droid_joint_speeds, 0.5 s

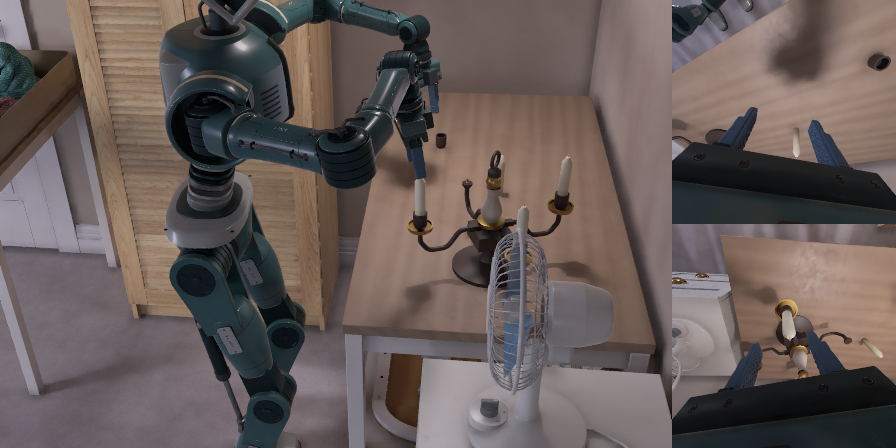R joints 96 38 -85 115 -91 92 -115, 422 -107 1110, 17 3 -99, -21 98 0, 64. L joints 76 72 -80 108 88 -76 -5, 445 326 1013, 14 -16 -98, 64 76 -3, 72. Torso joints 479. Base. Camera 398 -1610 1940, -8 84 -54, 100 7 -3

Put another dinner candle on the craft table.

[0.00, 0.00, 0.00, 0.00, 0.00, 0.00, 0.00, 0.42, 0.05, -0.18, 0.07, 0.08, 0.02, -0.06, -0.19, 0.34, 0.000, 0.000, 0.000, 0.000]
